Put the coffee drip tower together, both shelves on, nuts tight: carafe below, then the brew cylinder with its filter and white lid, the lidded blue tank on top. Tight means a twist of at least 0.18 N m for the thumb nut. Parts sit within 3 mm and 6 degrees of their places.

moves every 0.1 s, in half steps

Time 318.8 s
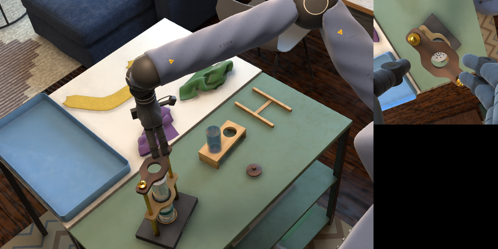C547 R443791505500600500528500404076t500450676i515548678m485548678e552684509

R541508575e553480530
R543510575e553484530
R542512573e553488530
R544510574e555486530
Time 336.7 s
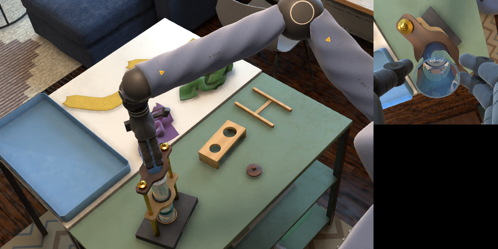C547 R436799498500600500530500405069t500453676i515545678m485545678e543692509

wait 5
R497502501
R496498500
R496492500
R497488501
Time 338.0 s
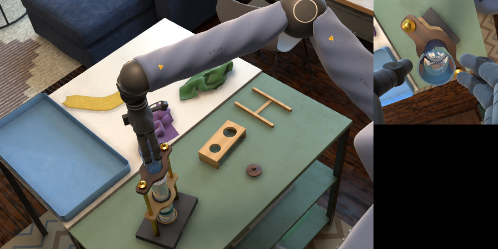C547 R436790498500600500530500405069t500453676i515545678m485545678e545689507

R497458501
R497462503
R497472503
R497482501
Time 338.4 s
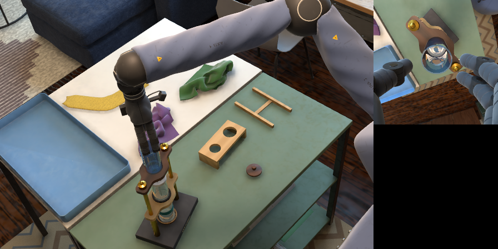C547 R436781499500600500530500405069t500453676i515545678m485545678e546685503

R497492501
hold
hold
R510504508t500502500i500499500m500499500
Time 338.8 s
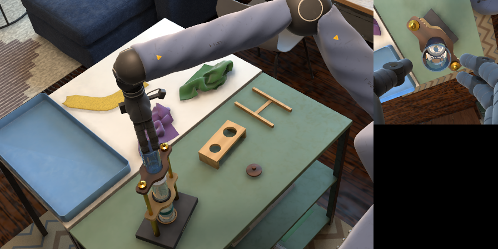C547 R436780498500600500530500405069t500453676i515545678m485545678e546684502

R527504517t500510500i500490500m500490500
R545504529t500512500i500488500m500488500e558476534
R556504538t500512500i500488500m500488500e568474540
R566504544t500512500i500489500m500488500e578476546
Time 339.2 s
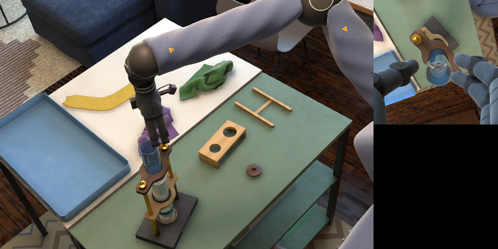C547 R445780504500600500530500405048t500464677i515535678m485534678e554681509

R574504547t500501500i500499500m500499500e584478549
R576508548t500504499i500497500m500497500e587480546
R574512547t500503500i500496500m500496500
R570526545i500496500m500495500
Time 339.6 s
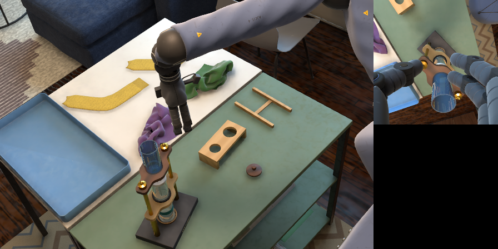C547 R462781513500600500530500405037t500470676i515530678m485529678e571680520

R564540540i500496500
R557556536t500502500i500499500
R550566531500502500500t500501500i500498500e556514542
R545574529t500502500i500499500m500498500
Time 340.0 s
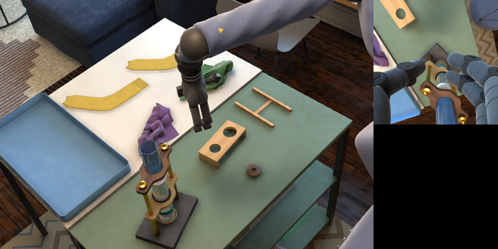C547 R476792521500600500529500404030t500473676i515527678m485526678e582684531

R543576526t500500501m500500501
R543578526t500499500
R543580528t500499500m500501500
R541578527e539524533
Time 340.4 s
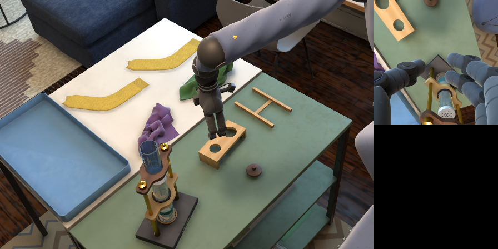C547 R486808527499600500529500404030t500473677i515526678m485526679e589692541

R541578527e538522530
R539576526e539526531
R543580528e539532533
R545578529e541532532
